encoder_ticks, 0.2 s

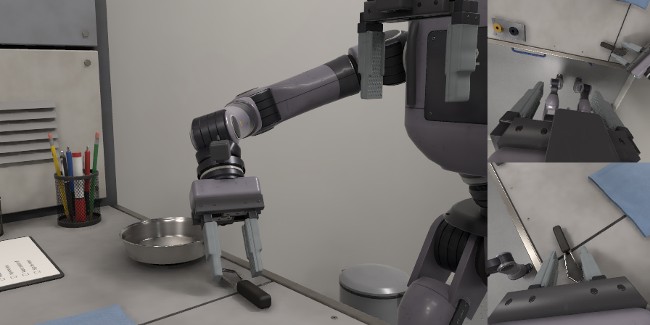R joints 64 36 -72 82 -93 55 -29, 554 -116 27, 25 56 -79, 91 -40 0, 43. L joints 108 17 -86 80 -74 103 -115, 460 74 261, 0 0 -100, 0 -100 0, 94. Torso joints 309. Camera 942 401 278, -61 -78 -17, -79 62 -1
2776,2463,1230,2982,985,2675,1714,43,3281,2244,1075,2959,1205,3214,742,94,309

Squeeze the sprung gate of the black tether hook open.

2767,2463,1229,2979,981,2665,1712,43,3281,2244,1075,2958,1205,3214,742,94,309
